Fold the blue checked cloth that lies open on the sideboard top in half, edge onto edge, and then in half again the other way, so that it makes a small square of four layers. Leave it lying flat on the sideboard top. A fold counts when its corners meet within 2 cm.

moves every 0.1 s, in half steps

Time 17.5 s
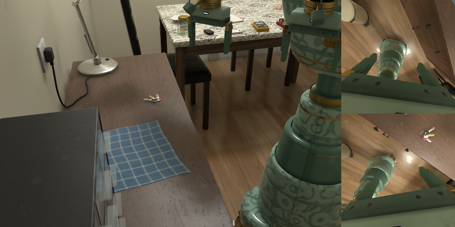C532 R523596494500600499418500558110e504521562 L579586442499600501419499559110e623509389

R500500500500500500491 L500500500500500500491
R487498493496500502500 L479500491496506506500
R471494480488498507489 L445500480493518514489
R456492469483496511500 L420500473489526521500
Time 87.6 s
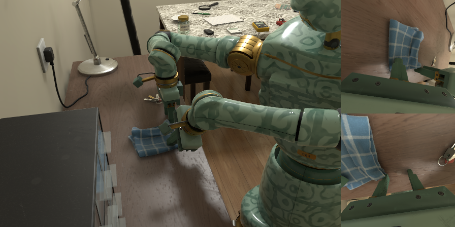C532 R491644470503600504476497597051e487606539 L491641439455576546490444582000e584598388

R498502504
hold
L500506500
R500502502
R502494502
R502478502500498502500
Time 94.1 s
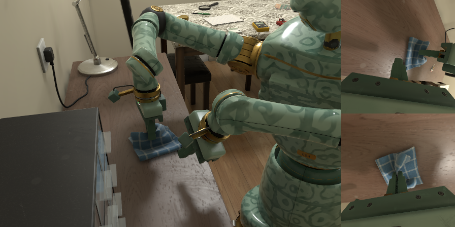C532 R479636437500600500469500595004e481577509 L499630413451579537473446580000e596590374

hold
hold
R502498502
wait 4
R500504504
R499512508498500500500
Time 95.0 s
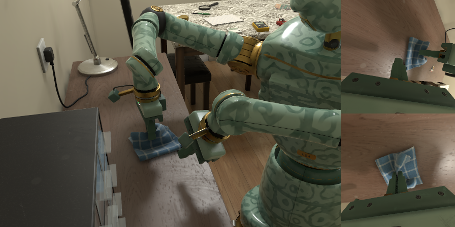C532 R479636437500600500469500595004e481577509 L499630413451579537473446580000e596590374

R498516506
R500514502500502500500
R502512500500504502500
R502510498500506502500
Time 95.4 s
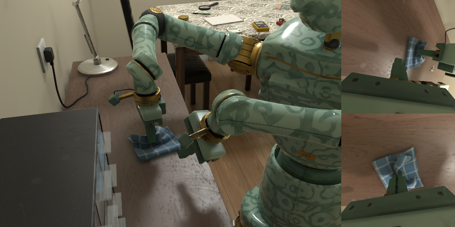C532 R478640438500600500470500595004e480579510 L499630413451579537473446580000e596590374

R502508498
R502506496500504500500
hold
R502500500
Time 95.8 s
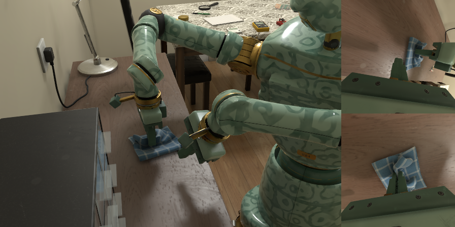C532 R479641437500600500473500596004e480579509 L499630413451579537473446580000e596590374

hold
hold
R500492506
R501486512
R501486520500502498500
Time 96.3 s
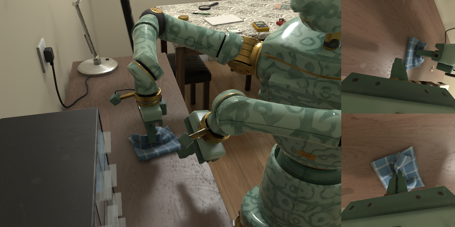C532 R479640439500600500473500596004e481579510 L499630413451579537473446580000e596590374

R502490524
R501498520500500500500
R501506514
R500510506
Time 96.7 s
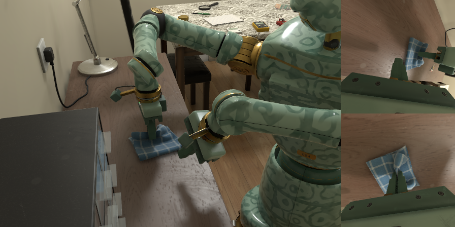C532 R479640442500600500474500597004e481580515 L499630413451579537473446580000e596590374

R502510500
R502508498
R502506498
R502502498
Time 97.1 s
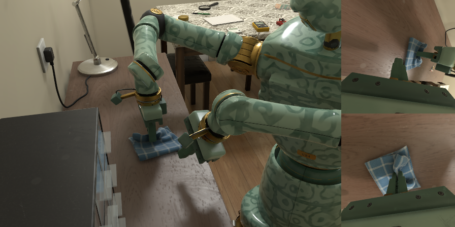C532 R479642442500600500474500597004e481580514 L499630413451579537473446580000e596590374

hold
hold
hold
R500498506500500500510
R499498510500500500518
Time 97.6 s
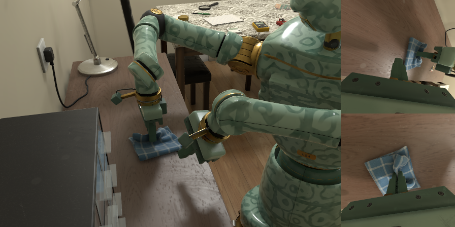C532 R479642442500600500474500597004e481580514 L499630413451579537473446580000e596590374

R497500512
R497500514500498500529
R499500514
R499498512
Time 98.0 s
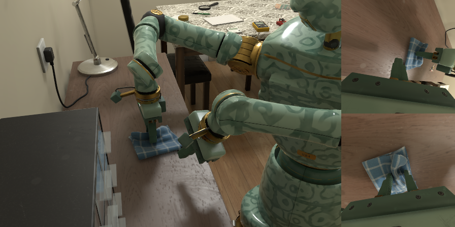C532 R478642445500600500473500596032e481582517 L499630413451579537473446580000e596590374

hold
hold
R500500502
hold
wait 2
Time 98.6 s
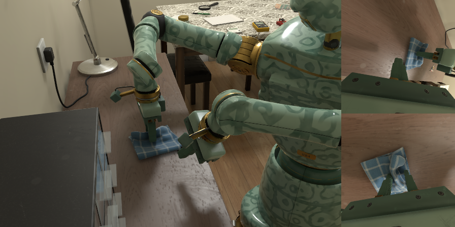C532 R478642446500600500473500596033e481582518 L499630413451579537473446580000e596590374

R502482500500502500504e500500502
R502464500500502500510e502492498
R500456504e504488502
R501458510500500500517
